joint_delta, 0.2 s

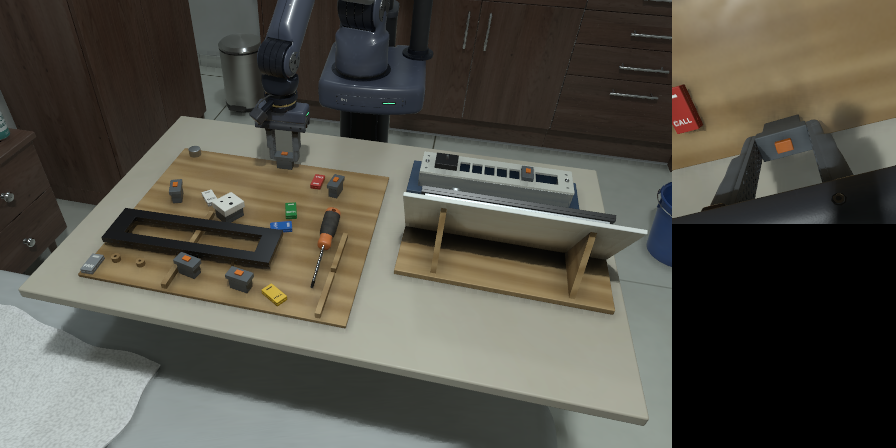R joints 18 42 96 0 42 -14, 467 -130 44, 1 0 -100, -7 -100 0, 43. Torso joints 492. Base. Camera 1483 125 715, -76 -10 -64, -14 99 0

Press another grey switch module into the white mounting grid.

R501501500500500500490 B500500500
